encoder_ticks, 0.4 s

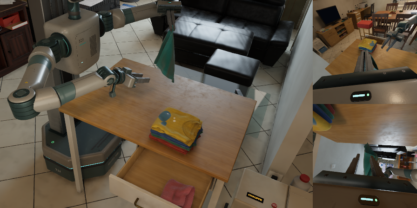R joints 92 62 -88 130 -78 27 -10, 532 -80 946, 28 87 -41, -95 31 0, 40. L joints 95 62 -53 122 -78 61 -167, 557 170 1131, 51 -72 -47, -82 -58 0, 4. Torso joints 510. Base. Camera 1074 -1150 1728, -31 72 -62, 89 45 7
3097,2755,1051,3524,1166,2356,1934,40,3124,2751,1440,3438,1162,2744,153,4,510,0,0,2048

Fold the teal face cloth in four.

3097,2755,1051,3524,1166,2356,1935,40,3124,2751,1440,3438,1163,2744,152,6,510,0,0,2048
